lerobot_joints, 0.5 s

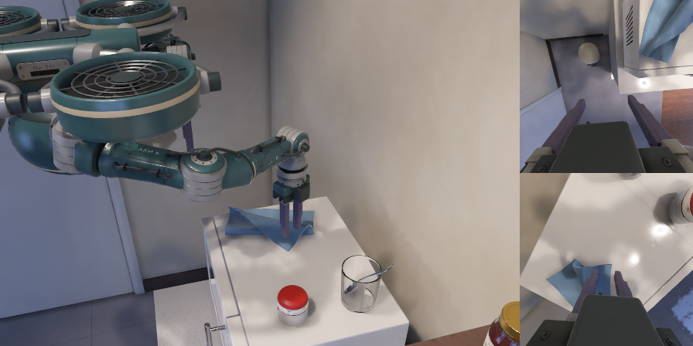R joints 78 31 -82 64 80 -87 92, 433 -205 64, 0 0 -100, -86 -51 0, 30. L joints 88 35 -75 129 97 -102 95, 240 97 170, 0 0 -100, 0 -100 0, 80. Torso joints 909. Camera 171 -1022 761, 19 82 -53, 97 -25 -3
{"right_j1.pos": 77.9, "right_j2.pos": 31.2, "right_j3.pos": -81.8, "right_j4.pos": 64.0, "right_j5.pos": 79.9, "right_j6.pos": -87.4, "right_j7.pos": 92.0, "right_grip.pos": 37, "left_j1.pos": 87.9, "left_j2.pos": 34.6, "left_j3.pos": -74.7, "left_j4.pos": 128.6, "left_j5.pos": 97.5, "left_j6.pos": -102.1, "left_j7.pos": 94.6, "left_grip.pos": 100, "t1.pos": 909.3}

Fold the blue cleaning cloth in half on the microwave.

{"right_j1.pos": 73.1, "right_j2.pos": 29.4, "right_j3.pos": -82.6, "right_j4.pos": 63.4, "right_j5.pos": 77.3, "right_j6.pos": -82.7, "right_j7.pos": 93.6, "right_grip.pos": 32, "left_j1.pos": 87.8, "left_j2.pos": 34.6, "left_j3.pos": -74.7, "left_j4.pos": 128.6, "left_j5.pos": 97.5, "left_j6.pos": -102.1, "left_j7.pos": 94.6, "left_grip.pos": 100, "t1.pos": 909.4}
